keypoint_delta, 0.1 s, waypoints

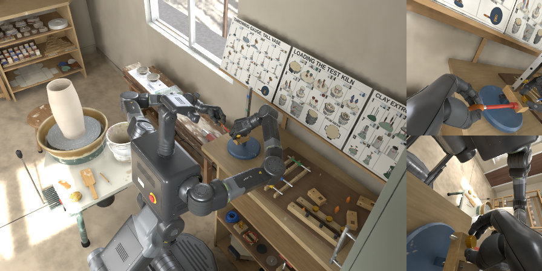R 179 1203 1327, -12 89 45, -96 0 -27, 25, tips 15 27 124, 24 67 125, 7 67 125, -10 40 65, -21 39 59. L 96 1231 1459, 47 51 -72, -84 0 -55, 8, tips 15 -35 125, 23 -57 125, 6 -60 125, -10 -43 56, -22 -42 51. Base. Camera 1315, 0 67 74, 100 0 0

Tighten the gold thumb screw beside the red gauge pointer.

R503499502488502498500502494t500501500i500500500m500494500r500500501l500500501 L502499500505500503491500494t499491497i500503500m501506497r500501501l500500500 B500500500
